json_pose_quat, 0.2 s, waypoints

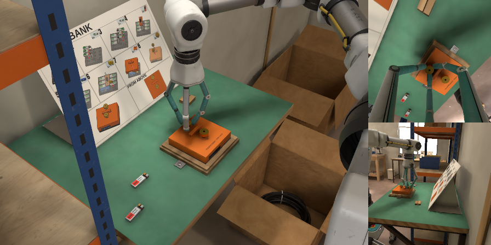R 494 -216 909, 0 0 -100, -100 3 0, 19, tips 0 -16 198, 14 8 199, -14 8 198. Camera 94 429 1582, 40 -63 -66, -85 -53 -1
{"arm": {"position": [0.494, -0.216, 0.909], "rotation": [0.000, -0.698, 0.716, 0.002], "gripper": 0.019, "thumb": [0.000, -0.016, 0.198], "index": [0.014, 0.008, 0.199], "middle": [-0.014, 0.008, 0.198]}}

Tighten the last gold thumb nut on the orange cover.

{"arm": {"position": [0.495, -0.216, 0.910], "rotation": [0.000, -0.485, 0.875, 0.002], "gripper": 0.004, "thumb": [0.000, -0.009, 0.196], "index": [0.003, 0.003, 0.195], "middle": [-0.004, 0.000, 0.194]}}
